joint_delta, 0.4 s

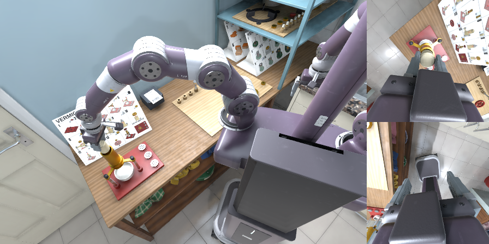R joints -24 18 28 107 0 26 24, 369 -49 264, 0 0 -100, 0 -100 0, 94. L joints 121 35 23 69 6 36 -16, -207 666 314, -10 28 -96, 95 32 -1, 39. Torso joints 857. Base. Camera -397 117 948, 51 34 -79, 42 -90 -12

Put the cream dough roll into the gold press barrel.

L501511502495501497499490 B500500500
